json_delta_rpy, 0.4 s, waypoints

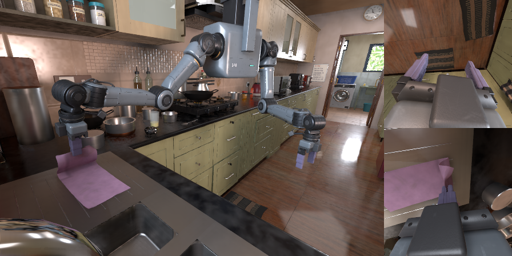R 143 -839 988, -22 -7 -97, -92 -31 23, 2. L 453 101 828, 0 0 -100, 0 -100 0, 94. Base. Camera 846 -799 1260, -81 50 -30, 52 85 1

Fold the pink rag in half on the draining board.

{"right": {"position": {"x": 74.8, "y": 25.5, "z": -2.8}, "rotation": {"roll": -3.6, "pitch": 11.5, "yaw": -0.4}, "grip": 0.00}, "left": {"position": {"x": 0.1, "y": 0.2, "z": 0.0}}, "base": {"forward": 0.0, "left": 0.1, "turn_left": 0.0}}
